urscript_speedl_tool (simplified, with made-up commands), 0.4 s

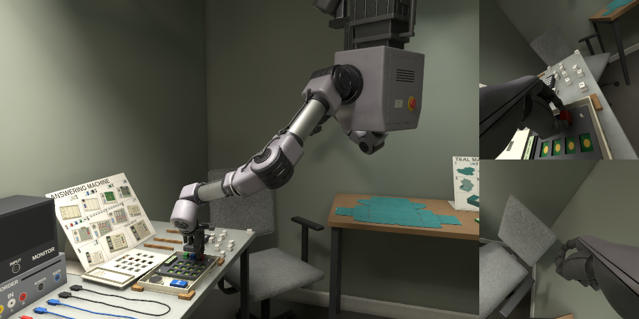R 402 174 1975, 0 100 0, -66 0 75, 0, tips 33 78 94, 26 110 121, 5 40 64, -11 37 59, -27 36 54. L -143 498 1201, 4 99 16, -4 16 -99, 6, tips 15 -31 124, 22 -60 126, 5 -44 66, -12 -42 59, -27 -39 54. Base. Camera 543, 0 14 99, 100 1 0

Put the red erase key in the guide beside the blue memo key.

right: speedl(in_tool([0.000, 0.000, 0.000, 0.00, 0.00, 0.00]), a=5)
right: rq_move(255)
right: set_thumb([0.000, 0.000, 0.000])
right: set_index([0.000, 0.000, 0.000])
right: set_middle([0.000, 0.000, 0.000])
right: set_ring([0.000, 0.000, 0.000])
right: set_little([0.000, 0.000, 0.000])
left: speedl(in_tool([-0.002, 0.004, 0.007, 0.00, 0.00, 0.00]), a=5)
left: rq_move(255)
left: set_thumb([0.001, 0.006, 0.001])
left: set_index([0.002, -0.004, 0.000])
left: set_middle([0.000, 0.000, 0.000])
left: set_ring([0.000, 0.000, 0.000])
left: set_little([0.000, 0.000, 0.000])
set_base([0.000, 0.000, 0.000])
